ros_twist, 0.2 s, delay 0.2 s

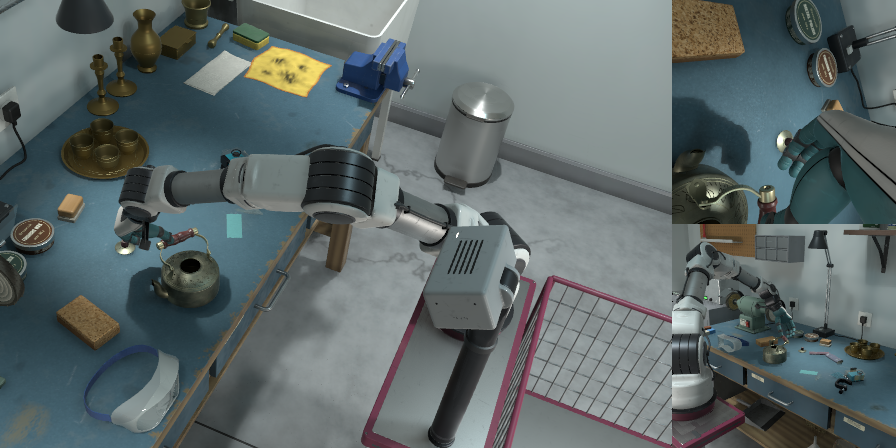R 900 57 108, -29 -53 -80, 92 7 -38, 47, tips 15 15 125, 21 78 125, 4 78 126, -13 78 122. Camera 286 998 1242, 19 -70 -69, -92 -36 12

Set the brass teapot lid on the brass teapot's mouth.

twist: {linear: {x: 0.039, y: -0.011, z: 0.060}, angular: {x: 0.30, y: -0.07, z: 0.32}}
gripper: {position: 0.047}
thumb: {thumb_x: 0.000, thumb_y: 0.000, thumb_z: 0.000}
index: {index_x: 0.000, index_y: 0.000, index_z: 0.000}
middle: {middle_x: 0.000, middle_y: 0.000, middle_z: 0.000}
ring: {ring_x: 0.000, ring_y: 0.000, ring_z: 0.000}
